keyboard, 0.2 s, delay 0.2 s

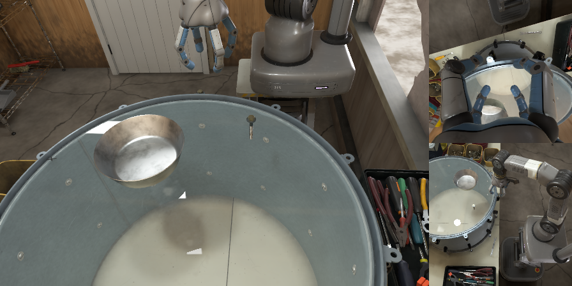R -36 308 522, 1 100 0, 41 0 -91, 69, tips 0 -46 123, 37 0 123, 0 37 123, -37 0 123. Camera 751, -6 72 69, 100 8 0

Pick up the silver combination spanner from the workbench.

> a7 f9 w2 e8 x28 thumb 0 6 0
